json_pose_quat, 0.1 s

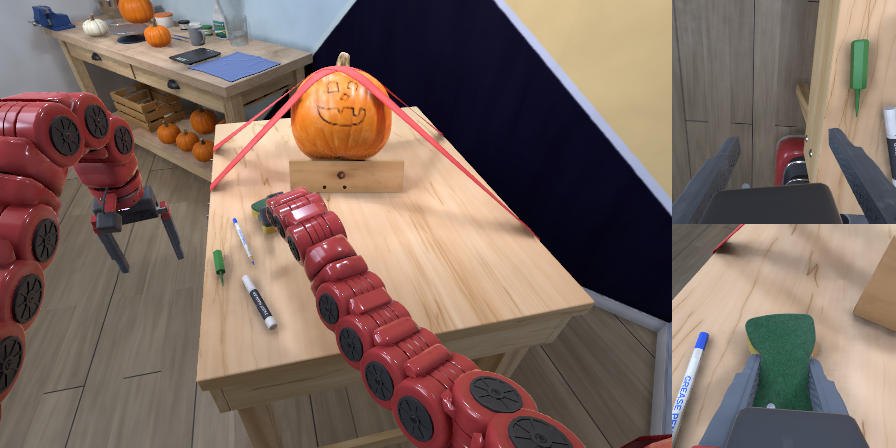R 862 -6 921, 75 17 -64, 22 -98 0, 40. L 670 209 1014, 0 0 -100, 16 -99 0, 80. Camera 166 -16 1486, 73 -16 -66, -21 -98 0
{"right": {"position": [0.862, -0.006, 0.921], "rotation": [0.046, -0.899, -0.100, -0.423], "gripper": 0.040}, "left": {"position": [0.670, 0.209, 1.014], "rotation": [0.001, -0.997, -0.078, 0.001], "gripper": 0.080}}

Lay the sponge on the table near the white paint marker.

{"right": {"position": [0.883, -0.021, 0.918], "rotation": [0.044, -0.901, -0.099, -0.421], "gripper": 0.038}, "left": {"position": [0.671, 0.209, 1.013], "rotation": [0.002, -0.997, -0.078, 0.001]}}
